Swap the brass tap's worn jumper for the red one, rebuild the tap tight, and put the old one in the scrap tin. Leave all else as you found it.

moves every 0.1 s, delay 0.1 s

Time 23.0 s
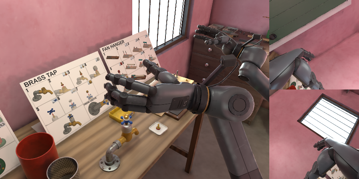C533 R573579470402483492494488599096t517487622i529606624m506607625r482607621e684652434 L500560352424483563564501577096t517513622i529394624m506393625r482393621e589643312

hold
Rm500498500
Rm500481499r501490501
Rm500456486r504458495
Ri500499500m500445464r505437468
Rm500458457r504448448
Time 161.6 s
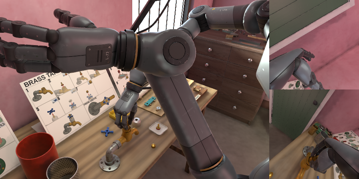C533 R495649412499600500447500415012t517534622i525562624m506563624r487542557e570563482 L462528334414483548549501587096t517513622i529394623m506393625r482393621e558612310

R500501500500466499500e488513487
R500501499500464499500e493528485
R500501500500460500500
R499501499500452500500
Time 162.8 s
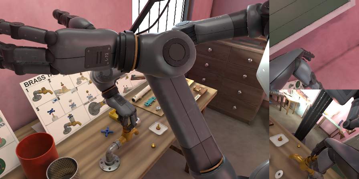C533 R494649411499600500568501427019t517529623i525564625m506564624r486542556e552572456 L462528333414483548549501587096t517513622i529394623m506393625r482393621e557612310

R503500502500555499500t500495500i501506500m500506500r500499504e533498550
R503499501500555500500t500494500r500499505
R502499499500552500500t500495501r500499505
R501500499499546500500r500499506e526490529
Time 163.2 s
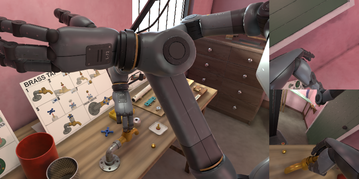C533 R495649412500600501495501400029t517524623i526569625m506570624r487541561e565570475 L462528334414483549549501587096t517513622i529394623m506393625r482393621e558612310

R500500500499542501500r500499505
R501500500499540500500t500501500e523499518
R502499498499537500500t500501500r500500502e528521512
R501499498499537501500e528534505
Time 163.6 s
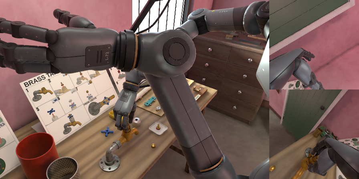C533 R495649411501600500446501416030t517523624i526570625m506570624r487540566e572568481 L462528333414483549549501587096t517513622i529394623m506393625r482393621e557612310

R500500499500541501500
R499500499500545501500
R498499499501549501500
R497499500501554501500
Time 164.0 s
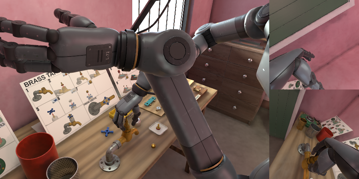C533 R495649411501600500404501472030t517524624i526570625m506570624r487540567e584588479 L462528334414483549549501587096t517513622i529394623m506393625r482393621e557611310

R497499500501556501500t500505500i500495500m500496500e497539465
R498500500501557500500
R498499501501557500500t500505500i500495500m500496500
R498500501501556500500t500504500i500495500m500501500e480522449
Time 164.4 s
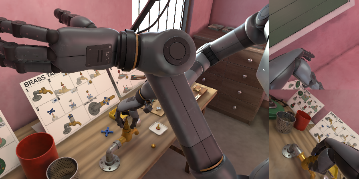C533 R495649410501600499409501542022t517528624i525566625m506567624r487540567e582600467 L462528334414483548549501587096t517513622i529394623m506393625r482393621e557612310

R499499501502546500500t500504500i500495500m500501500
R500499500502525500500t500504500i500501500
Rt500504500
Rt500504500
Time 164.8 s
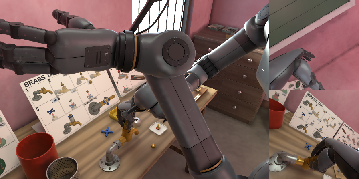C533 R494649410500600499443501582017t517533624i525565625m506568625r487540567e576606450 L462528333414483548549501587096t517513622i529394623m506393625r482393621e557612310

Rt500504500
Rt500502499i500497499m500499499
R500500501501498500500t500508498i500494499m500496499r500500498
R500500501501480500500t501513495i499492498m500494498r500500497
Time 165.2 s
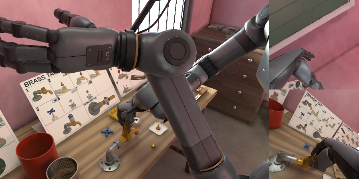C533 R494649410500600500442500581015t517534624i525565625m506567624r487540566e576606451 L462528333414483548549501587096t517513622i529394623m506393625r482393621e557612310

R501499502500458500500t501515495i499492498m500493498
R502499503499447501500t502516494i499492498r500500497e519478552
R502499502499444501500t502518493i499492497m500493497r500500497
R501499502500444500500t501520492i499491497m500492497
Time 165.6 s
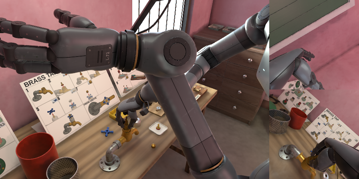C533 R495649410500600500406500534012t518536623i525563624m506566624r487540563e581602464 L463528333414483549549501587096t517513622i529394623m506393625r482393621e557612310

R500499502500444500500t501520492i499490497m500491497r500500497e505462537
R500499501499446500500i499490497
R500499501499448500500r500501497
R499499501499453501500
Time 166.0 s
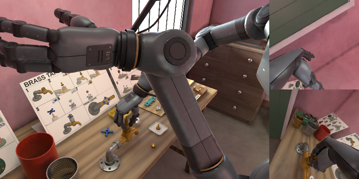C533 R495649411501600501415501447011t517536623i525562624m506566624r487541559e581582482 L463528334414483549549501587096t517513622i529394623m506393625r482393621e557612310

R499500501499458500500
R498500501500461500500r500501498
R498500501500461500500
R498500500500460500500
